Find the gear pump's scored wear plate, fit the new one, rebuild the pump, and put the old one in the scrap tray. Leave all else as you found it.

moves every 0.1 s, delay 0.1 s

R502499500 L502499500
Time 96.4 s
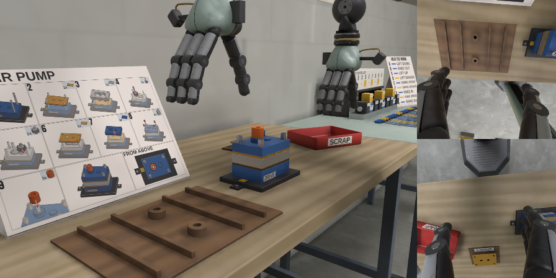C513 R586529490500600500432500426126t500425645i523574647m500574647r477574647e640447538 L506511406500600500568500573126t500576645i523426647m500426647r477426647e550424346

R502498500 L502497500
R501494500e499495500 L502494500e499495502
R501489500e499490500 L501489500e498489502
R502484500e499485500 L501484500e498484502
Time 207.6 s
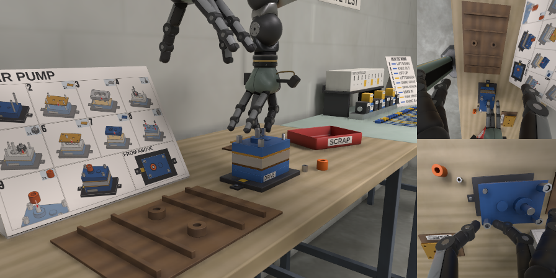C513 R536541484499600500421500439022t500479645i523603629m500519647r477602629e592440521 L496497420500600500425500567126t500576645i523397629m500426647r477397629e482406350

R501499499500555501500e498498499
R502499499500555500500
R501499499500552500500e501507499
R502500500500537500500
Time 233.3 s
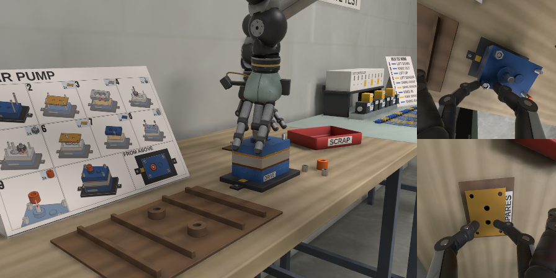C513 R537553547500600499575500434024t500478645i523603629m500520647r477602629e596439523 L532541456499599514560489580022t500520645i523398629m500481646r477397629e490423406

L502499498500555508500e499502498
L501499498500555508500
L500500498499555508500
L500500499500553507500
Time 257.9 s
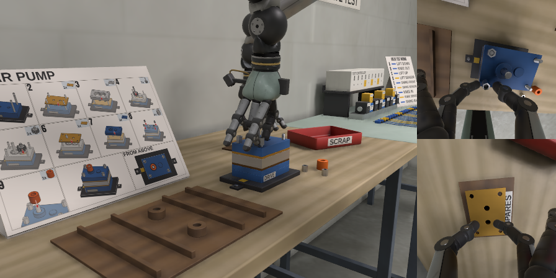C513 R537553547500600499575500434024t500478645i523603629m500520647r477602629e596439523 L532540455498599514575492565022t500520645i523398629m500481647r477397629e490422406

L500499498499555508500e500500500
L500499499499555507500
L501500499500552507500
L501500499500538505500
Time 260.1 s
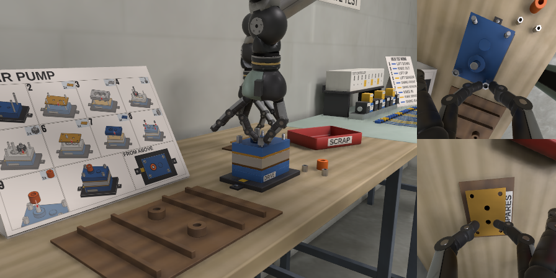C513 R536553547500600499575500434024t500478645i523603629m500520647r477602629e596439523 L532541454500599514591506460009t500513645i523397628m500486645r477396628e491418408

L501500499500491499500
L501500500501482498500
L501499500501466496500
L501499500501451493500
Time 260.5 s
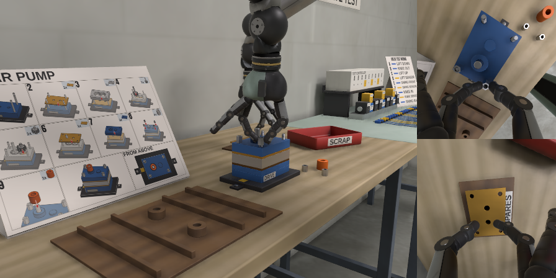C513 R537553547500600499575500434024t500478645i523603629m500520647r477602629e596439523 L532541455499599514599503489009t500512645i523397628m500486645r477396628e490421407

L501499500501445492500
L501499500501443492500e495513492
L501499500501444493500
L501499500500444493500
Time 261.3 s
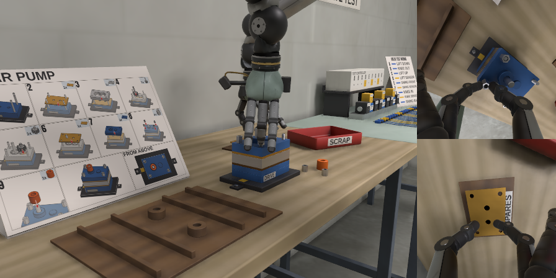C513 R536553547500600499575500434024t500478645i523603629m500520647r477602629e596439523 L532540456498599513495487599009t500513645i523397628m500487644r477396628e487435399

L500499499501444493500
L500499499501444493500t500500501
L500499499501443492500
L500499499501443492500t500499500e500511494
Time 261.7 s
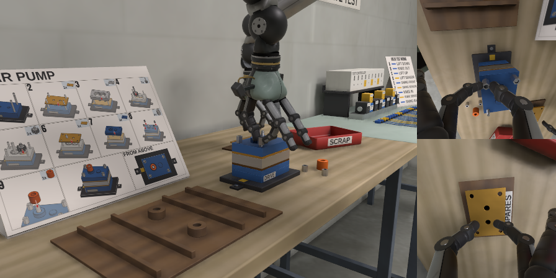C513 R537553547500600499575500434024t500478645i523603629m500520647r477602629e596439523 L531540456499599513421491561010t500515646i523397628m500488644r477396628e486441395

L500499499501443492500t500496499
L500499499501443492500t500495498
L500499499500442492500t500493497
L500499499500443492500e502511497
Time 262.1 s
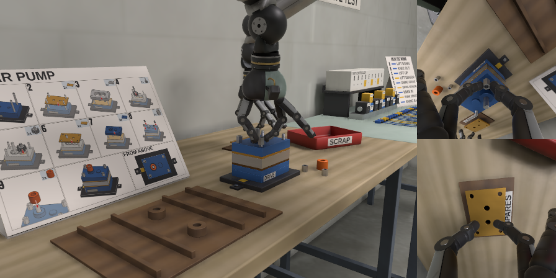C513 R537553547500600499575500434024t500478645i523603629m500520647r477602629e596439523 L530540455499599513402502478009t500514645i523397628m500487644r477396628e487447393

L500499499501443492500e500501499
L501499499501443493500t500499500e500499501
L501499499501444493500e501502500
L502499499501447492500t500499499e500497501
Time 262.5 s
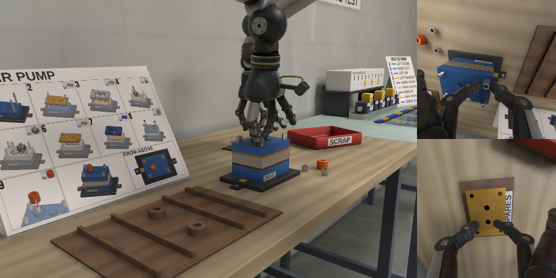C513 R537553547500600499575500434024t500478645i523603629m500520647r477602629e596439523 L530540455499599514454512412009t500514646i523397628m500488644r477396628e487448392

L502500498501460494500t500497498
L501499498500476496500t500495497
L501495498500488498500t500492497
L501491498
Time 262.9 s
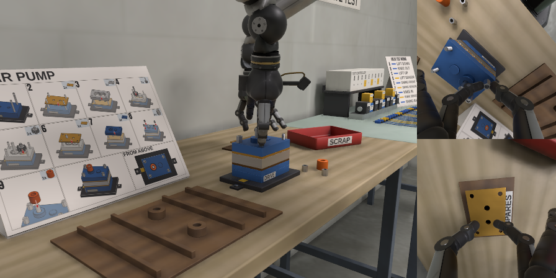C513 R536553547500600499575499434024t500478645i523603629m500520647r477602629e596439523 L531540454500599514496514401009t500515645i523397628m500488644r477396628e487447392

L501490499e498489503
L500491499e498485505
L500493499t500498500e498486504
L501495499e499491503
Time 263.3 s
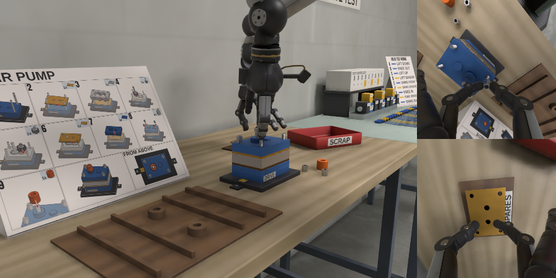C513 R537553547500600499575500434024t500478645i523603629m500520647r477602629e596439523 L531536454500599514496514401009t500514645i523397628m500488644r477396628e486442393

L501496499t500496500e500495502
L501497499t500494499
L501498499t500491498
Lt500490496
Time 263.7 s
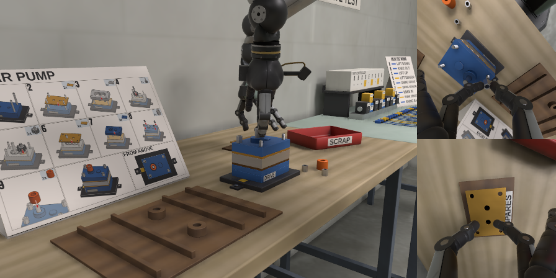C513 R536553547500600499575500434024t500478645i523603629m500520647r477602629e596439523 L531535454500599514496514401009t500515646i523397628m500488644r477396628e486440394

hold
hold
L501494499500503500500
L500489498499506501500
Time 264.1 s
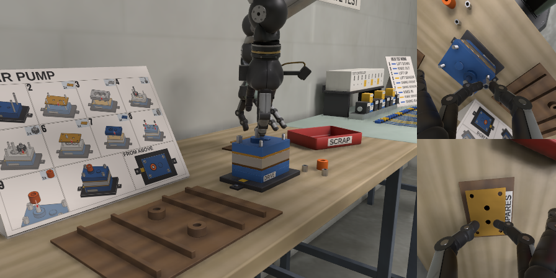C513 R536553547500600499575500434024t500478645i523603629m500520647r477602629e596439523 L531534454500599514494514401008t500513645i523397628m500487644r477396628e486440393

L499491496499511502500
L499496495499517502500
L498499493498524503500
L496499491498532504500
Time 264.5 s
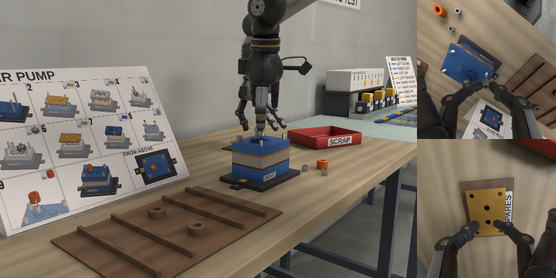C513 R537553547500600499575500434024t500478645i523603629m500520647r477602629e596439523 L530532452500599512469511406008t500513645i523397628m500487644r477396628e485437393

L495499489497538504500e497490497
L496499489497542504500e498488499
L496499488497544504500e498489498
L496498488497546504500e498489498
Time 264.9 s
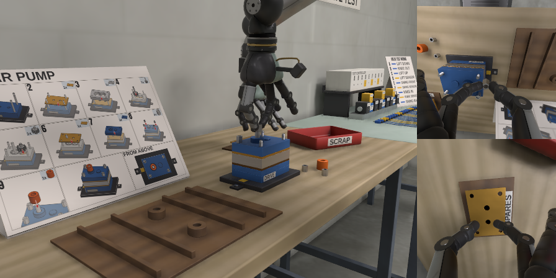C513 R536553547500600499575500434024t500478645i523603629m500520647r477602629e596439523 L527532448500600508419504442008t500513645i523397628m500487644r477396628e484433392

L496498488497546503500e498490497
L495499488497545502500e499492497
L495500488497545502500e499491498
L496500488497543502500
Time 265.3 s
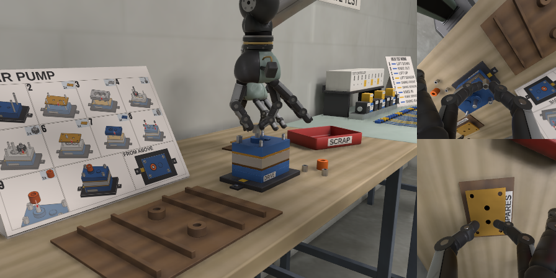C513 R537553547500600499575500434024t500478645i523603629m500520647r477602629e596439523 L525532444500600503400500507008t500513645i523397628m500487644r477396628e483428391

L497500490497539501500
L497501491498532500500
L497505493498526500500
L498510495499522501500
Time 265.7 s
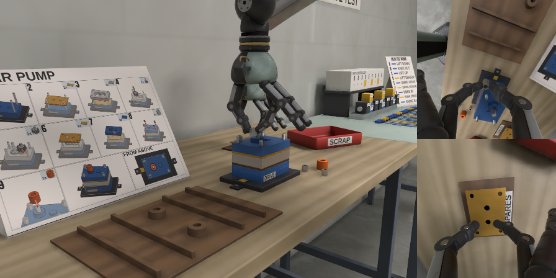C513 R537553547500600499575500434024t500478645i523603629m500520647r477602629e596439523 L524533440500600500417500555008t500513645i523397628m500487644r477396628e483427390

L500517497499515501500
L501524499500507500500e503511507
L501531500500503500500e504519507
L501535500e505524507
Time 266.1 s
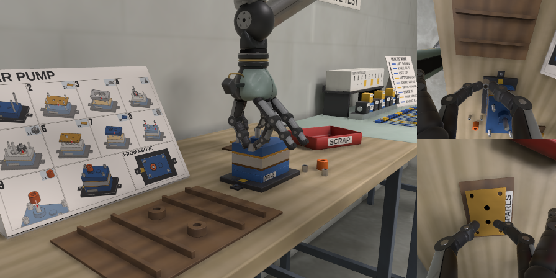C513 R536553547500600499575500434024t500478645i523603629m500520647r477602629e596439523 L524544440499600499426500567008t500513645i523397628m500487644r477396628e484432392

L501532499
L499527499
L499519499
L501515499
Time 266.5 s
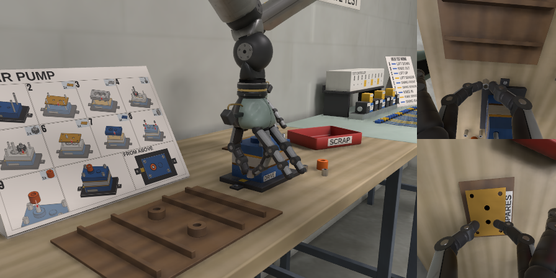C513 R536553547500600499575500434024t500478645i523603629m500520647r477602629e596439523 L523556440499600499426500567008t500513645i523397628m500487644r477396628e486440394

L501510499
L501506499
L501503499
L501502498
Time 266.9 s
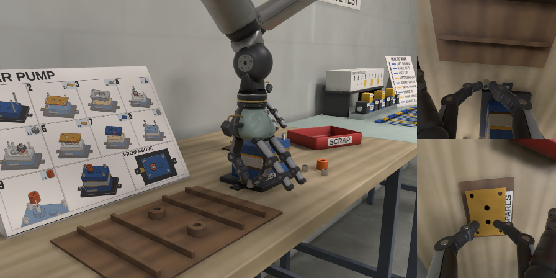C513 R536553547500600499575500434024t500478645i523603629m500520647r477602629e596439523 L524560440499600499426500567008t500513645i523397628m500487644r477396628e486443394

hold
hold
hold
L500503500
L500507500
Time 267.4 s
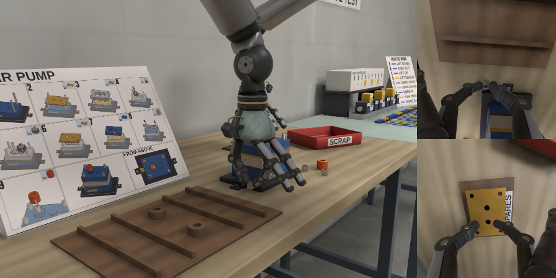C513 R536553547500600499575500434024t500478645i523603629m500520647r477602629e596439523 L524560440499600499426500567008t500513645i523397628m500487644r477396628e486443394

L501508499
L501506500
L500504500
L500502499
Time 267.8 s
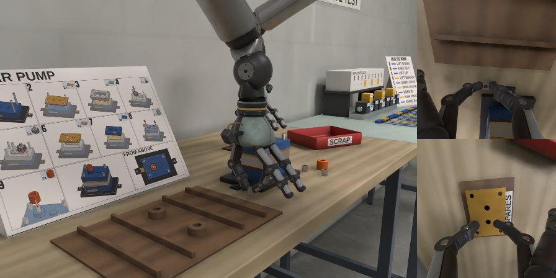C513 R536553547500600499575500434024t500478645i523603629m500520647r477602629e596439523 L523564440499600499426500567008t500513645i523397628m500487644r477396628e487445394

L501501499
L501501499
hold
hold
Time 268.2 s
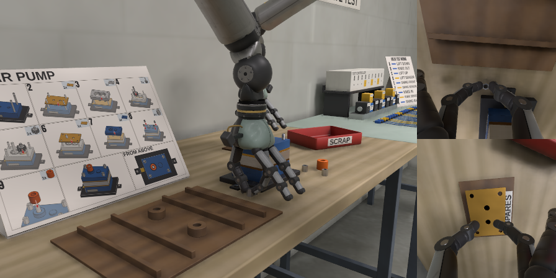C513 R536553547500600499575500434024t500478645i523603629m500520647r477602629e596439523 L523564440499600499426500567008t500513645i523397628m500487644r477396628e487446394

hold
Lt500501500m500504499
Lt500500501m500501500
Lt500501500m500499500
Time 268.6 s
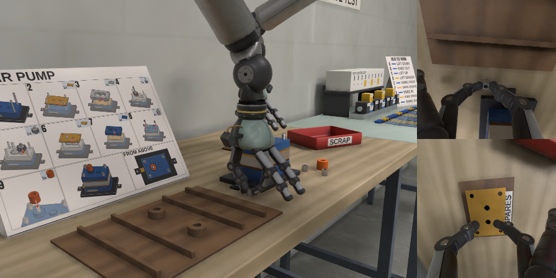C513 R536553547500600499575500434024t500478645i523603629m500520647r477602629e596439523 L523564440499600499426500567010t500514646i523397628m500486645r477396628e487446394

hold
Lt500500499m500499500
Lt500501500m500499500
Lt500505499m500495500
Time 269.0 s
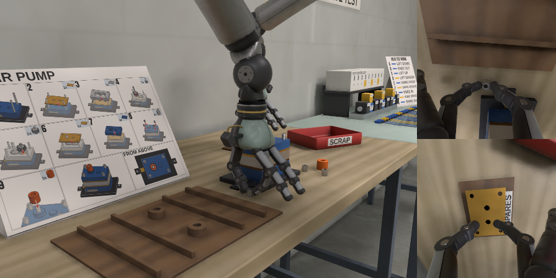C513 R536553547500600499575500434024t500478645i523603629m500520647r477602629e596439523 L523564440499600499426500567013t500515646i523397628m500485645r477396628e487446394

Lt500511499m500490501r500501501
Lt500514499i500501501m500486501
Lt500514500m500485501
Lt500499500m500501501
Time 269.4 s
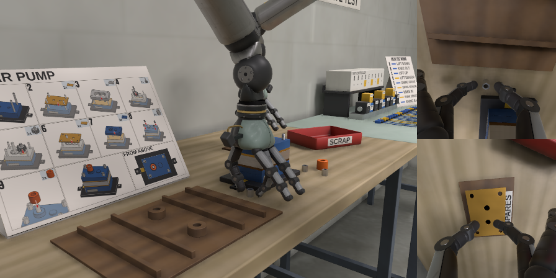C513 R536553547500600499575500434024t500478645i523603629m500520647r477602629e596439523 L523564440499600499426500567038t500527645i523397629m500471646r477397629e487446394

Lm500507501
hold
Lm500506500
hold
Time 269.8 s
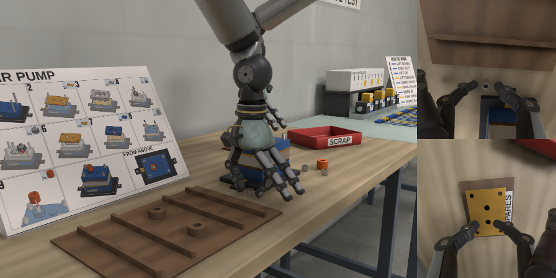C513 R536553547500600499575500434024t500478645i523603629m500520647r477602629e596439523 L523564440499600499426500567026t500522645i523397629m500479647r477397629e487446394

hold
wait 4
L500495499
L500488499
L501478499
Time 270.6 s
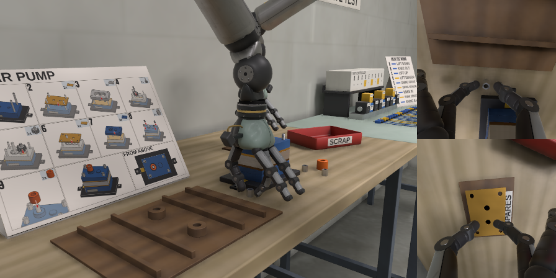C513 R536553547500600499575500434024t500478645i523603629m500520647r477602629e596439523 L523563440499600499426500567025t500522645i523398629m500480647r477397629e487445394

L501469499
L501463500e494474498
L500457501
L500458501500501500500
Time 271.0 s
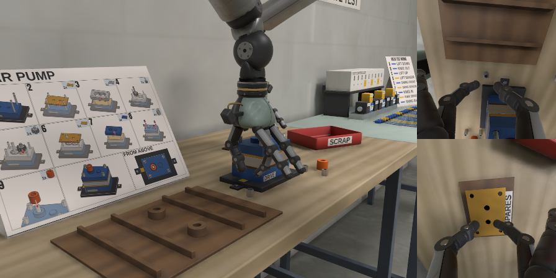C513 R536553547500600499575500434024t500478645i523603629m500520647r477602629e596439523 L523549440499600500426500567024t500522645i523398629m500480647r477397629e484434392

L500464500500504499500
L500470502500510499500
L499476504499518499500
L500484508500525499500
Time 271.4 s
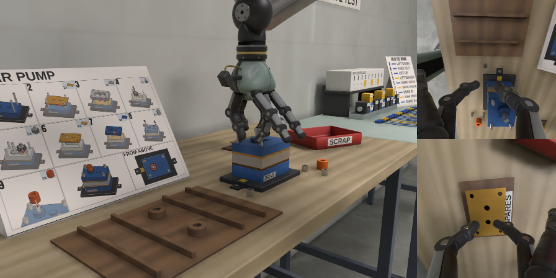C513 R537553547500600499575500434024t500478645i523603629m500520647r477602629e596439523 L523534441500600500434500575024t500522645i523398629m500480647r477397629e483425391

L500492510500530499500e503489509
L500498511500534498500e504492511
L499499513501539498500e503492509
L498499514502543498500e504493510
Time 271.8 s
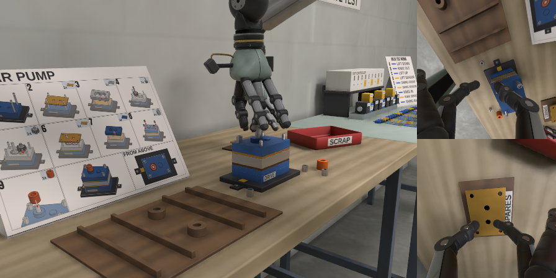C513 R536553547500600499575500434024t500478645i523603629m500520647r477602629e596439523 L523531446502600499477501597024t500522645i523398629m500480647r477397629e485421394

L499500514503545498500e505493511
L499499515503546498500e506491513
L498499514503546498500e505491511
L498498514504546497500e506492511
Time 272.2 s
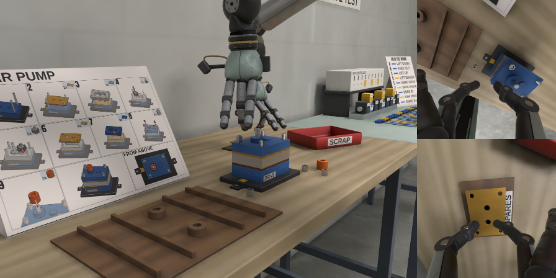C513 R536553547500600499575500434024t500478645i523603629m500520647r477602629e596439523 L523531452505600500544497590024t500522645i523398629m500480647r477397629e487417399

L499499513504546497500
L499499513505545498500
L498500513505545498500
L497499513505543498500
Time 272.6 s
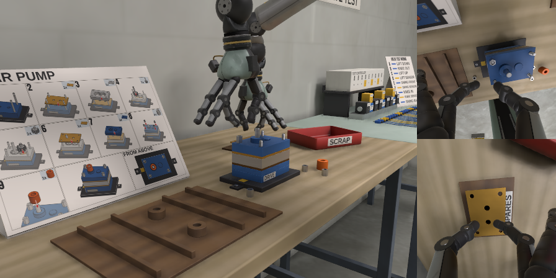C513 R536553547500600499575500434024t500478645i523603629m500520647r477602629e596439523 L522531458510600501587491548024t500522645i523398629m500480647r477397629e489414403

L499498513505539499500
L499499510505534499500
L500499508504527499500
L500499505503520499500
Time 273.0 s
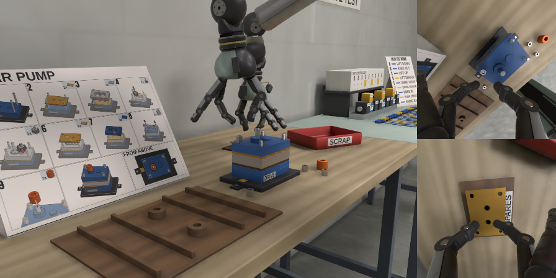C513 R537553547500600499575500434024t500478645i523603629m500520647r477602629e596439523 L521531463513599501598487485024t500522645i523398629m500480647r477397629e493410408

L500500503502513499500
L500502501501507500500
L501505499501503500500
L501505498
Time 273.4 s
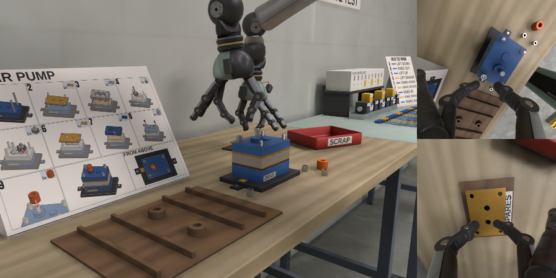C513 R537553547500600499575500434024t500478645i523603629m500520647r477602629e596439523 L521531465514599502594487467024t500522645i523398629m500480647r477397629e493410410

L500503499
hold
L501500499
hold
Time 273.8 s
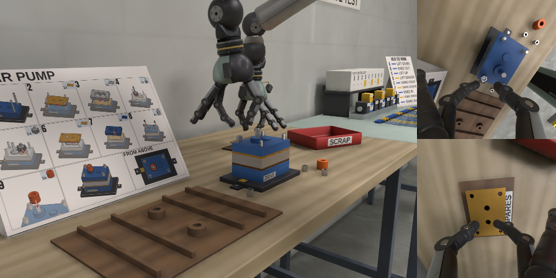C513 R537553547500600499575500434024t500478645i523603629m500520647r477602629e596439523 L521533465514599502594487467024t500522645i523398629m500480647r477397629e493411410

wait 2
L501500499499494500500m500501500
L501500499498488500500t500495499i500502501m500508498r500502502
L501501499497481500500t500499500i500499500m500501500r500500501
L501502499496475500500t500497499i500499500m500505499e498508499
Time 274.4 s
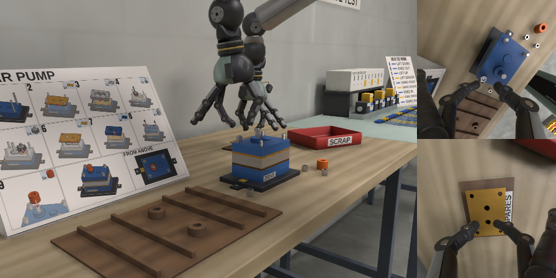C513 R537553547500600499575500434024t500478645i523603629m500520647r477602629e596439523 L521533465514599502597486479019t500520645i523399630m500484646r477398629e493413410

L501504499496468500500t500500501m500498501
L500504500495462500500
L500504499494461500500r500499499
L500504499494462500500i500499499
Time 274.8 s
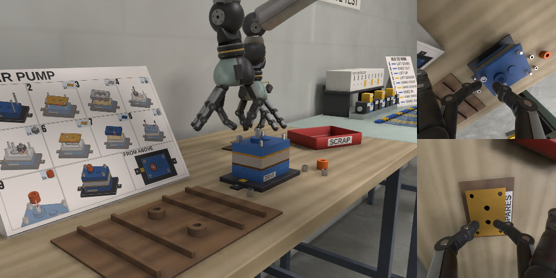C513 R537553547500600499575500434024t500478645i523603629m500520647r477602629e596439524 L521535466514599502596486523019t500520645i523398630m500483646r477398630e492417408

L500504499496467500500i500498498
L501503499497473500500
L501502499497480500500r500498498
L501503500498485500500
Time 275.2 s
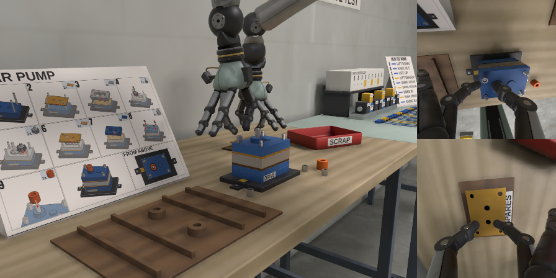C513 R536553547500600499575500434024t500478645i523603629m500520647r477602629e596439524 L521537466513599501570490571020t500520645i523399631m500482647r477399631e490424407

L501505500499492500500
L500507499499496500500
L500507499
L501505499
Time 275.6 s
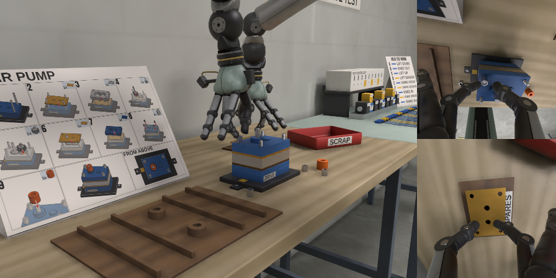C513 R537553547500600499575500434024t500478645i523603629m500520647r477602629e596439524 L521540466513599500561491579020t500520645i523399631m500482647r477399631e491426407

L501503499
L500502499
hold
hold
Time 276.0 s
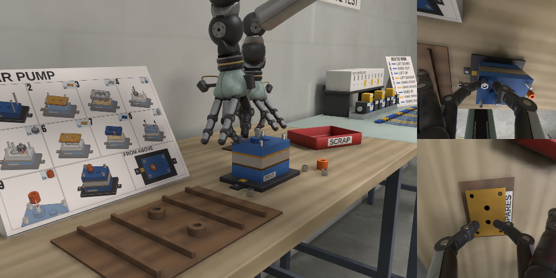C513 R537553547500600499575500434024t500478645i523603629m500520647r477602629e596439524 L521541466513599500561491579020t500520645i523399631m500482647r477399631e491427408

hold
Lt500493500i500497497m500510497r500497497
hold
Lm500510496
Li500497497m500510496r500497497
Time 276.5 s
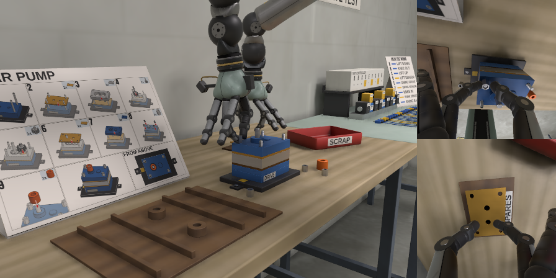C513 R536553547500600499575500434024t500478645i523603629m500520647r477602629e596439524 L520541466513599500561492579011t500515646i523399631m500486646r477399630e491427407

Lt500498499
Lt500497499
L502498500t500496498
Lt500495498
Lt500495497
Lt500495497
Lt500495497
hold
L501498500500499500500
L501499499500492500500
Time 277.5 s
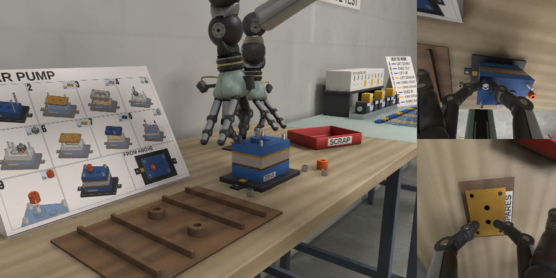C513 R536553547500600499575500434024t500478645i523603629m500520647r477602629e596439524 L521541466513599500561491579009t500513644i523399631m500486646r477399630e491427407

L501499499498481500500e500502499
L501499498496466500500
L501499499494453500500
L501500499493447499500
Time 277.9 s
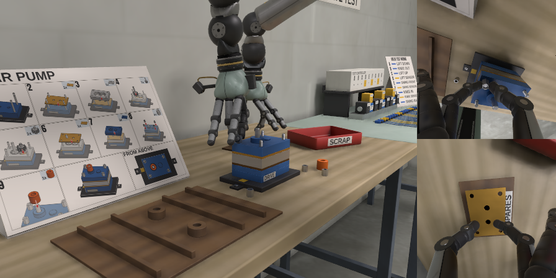C513 R536553547500600499575500434024t500478645i523603629m500520647r477602629e596439524 L520541466513599501527495596009t500513644i523399631m500486646r477399630e490430405

L501500499492446499500
L501500499492447500500
L501500498493447500500
L501500498493446500500
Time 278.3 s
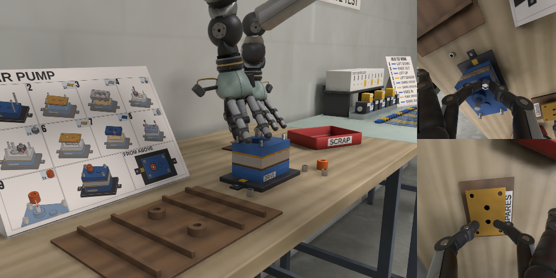C513 R536553547500600499575500434024t500478645i523603629m500520647r477602629e596439524 L520542467513599500449506586009t500512644i523399631m500486646r477399630e489438402

L501500498492446499500e501512496
L501500498492447499500t500501502r500497497
L501500498492447500500t500501503
L501500498493447500500t500499503
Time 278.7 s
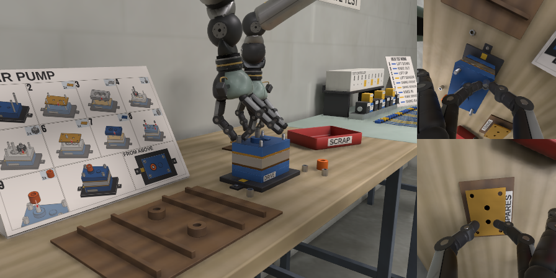C513 R536553547500600499575500434024t500478645i523603629m500520647r477602629e596439523 L519542466514599500403514521010t500514645i523399631m500487645r477399630e489443400

L501500498493446500500e501509497
L500500499493446499500t500496501e501501502
L501501499492447499500t500496499
L501501498492447499500t500498497e501501502
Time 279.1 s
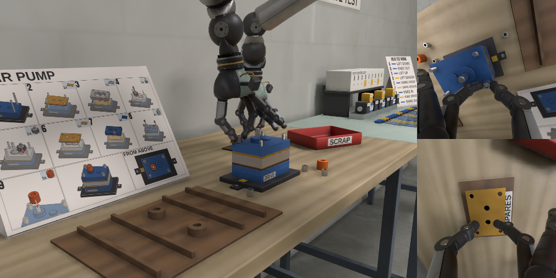C513 R537553547500600499575500434024t500478645i523603629m500520647r477602629e596439523 L519542465514599500420512442010t500514647i523399631m500487645r477398630e489446399

L501500498493446499500t500502498
L500499497493446500500t500503497e500498501
L500499496493449500500t500500497e500497501
L500499497494462500500t500496496i500497497e501502500
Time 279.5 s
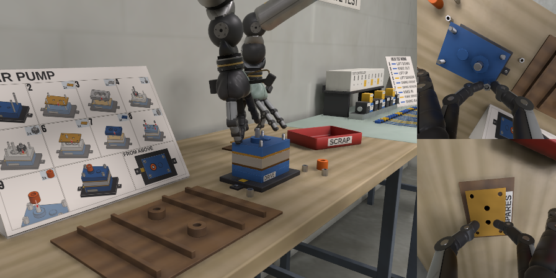C513 R537553547500600499575500434024t500478645i523603629m500520647r477602629e596439523 L519541465514599501487503401011t500517645i523399630m500488645r477398630e489445399

L500500497496476499500t500495498r500497497
L500500497498488500500t500493500
Lt500495502
Lt500495502
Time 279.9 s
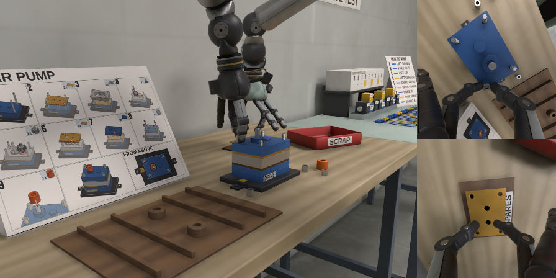C513 R537553547500600499575500434024t500478645i523603629m500520647r477602629e596439523 L520542465514599501520498402009t500515644i523399630m500488645r477398630e489447399

L500500497t500494502
Lt500495500i500497498m500506498
Lt500499499i500499499m500503499r500499499e500496502
L500499498500501500500t500501498i500501500m500501500r500499500
